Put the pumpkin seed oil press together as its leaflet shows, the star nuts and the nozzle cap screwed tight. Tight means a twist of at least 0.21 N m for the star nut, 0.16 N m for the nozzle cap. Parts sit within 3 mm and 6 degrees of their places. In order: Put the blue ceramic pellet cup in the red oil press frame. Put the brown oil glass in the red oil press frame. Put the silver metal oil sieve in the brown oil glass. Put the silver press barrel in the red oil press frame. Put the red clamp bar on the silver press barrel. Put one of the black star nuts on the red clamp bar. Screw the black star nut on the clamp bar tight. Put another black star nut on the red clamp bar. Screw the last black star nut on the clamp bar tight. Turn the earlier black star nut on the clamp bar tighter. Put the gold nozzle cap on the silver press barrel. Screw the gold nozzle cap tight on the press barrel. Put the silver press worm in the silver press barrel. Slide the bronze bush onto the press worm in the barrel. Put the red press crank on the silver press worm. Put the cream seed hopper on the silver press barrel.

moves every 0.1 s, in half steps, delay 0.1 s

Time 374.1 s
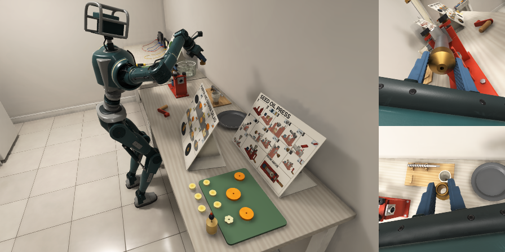C533 R516608595555574538556500417022e462592508 L462661691531500405436574479044e382670704

L499498496506500481500
hold
hold
L499498496500502500515
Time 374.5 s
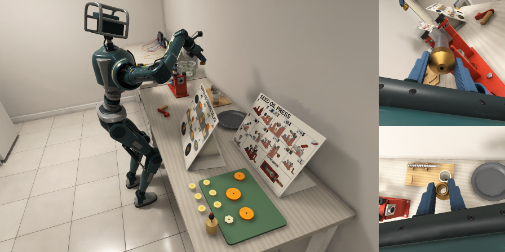C533 R516608595555574538556500417022e462592508 L462661691531500405449585484044e382669704

L499498496500502500512
hold
hold
hold
hold
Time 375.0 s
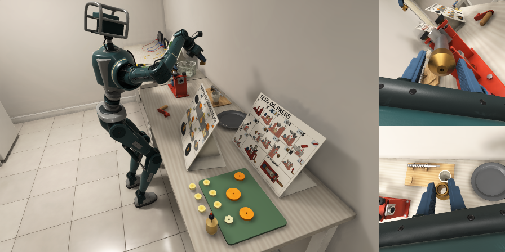C533 R516608595555574538556500417022e462592508 L462661690530500405449585484056e382669704

L500500500493500520500
L500500500485498544500
L498500501479498566500
L498500501473500585500
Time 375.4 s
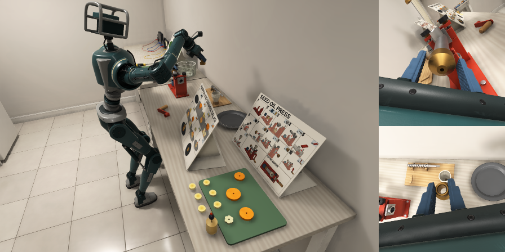C533 R516608595555574538556500417022e462592508 L462661690531500405432569478056e381669704

L501500502469500595500
L501500502467500597500
L498502501469500595500e490490517
L500500503470500594500
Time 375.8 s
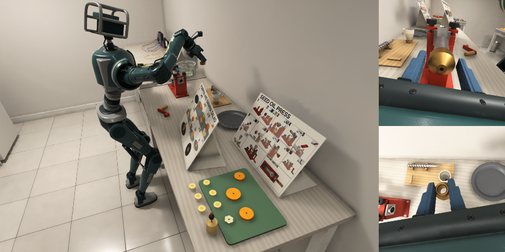C533 R516608595555574538556500417022e462592508 L462661690531500405405501469056e380668706

L500500503469500593500
L501500502469500595500
L500500500467500597500
L500500500469500595500
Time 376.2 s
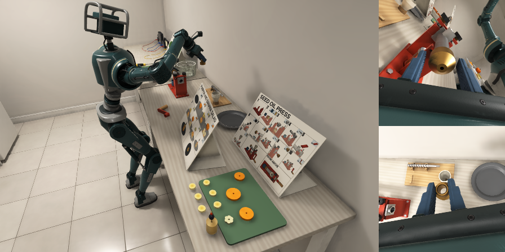C533 R516608595555574538556500417022e462592508 L462661691531500405425438475056e378666709

L498500501469500595500e492488519
L498498501468500594500
L498500501469500595500
L500500500470500594500
